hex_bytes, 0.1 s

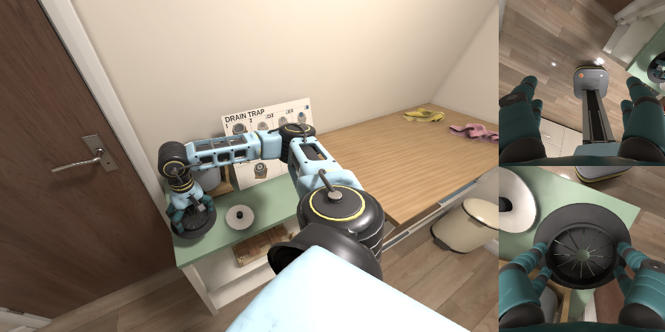R -174 483 318, 0 100 0, -72 0 -70, 87, tips 19 -51 131, 19 52 131, -19 53 131, -19 -51 131. L -402 236 51, 0 100 0, 57 0 82, 112, tips 19 66 131, 19 -66 131, -19 -66 131, -19 66 131. Base. Head -56 41. Camera 567, 0 66 75, 100 0 0

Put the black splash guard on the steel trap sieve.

7FD8027D28008008005AF800800800800800800800800800800800800800800800800800800000800800800800800800800800800800800800800800800800800
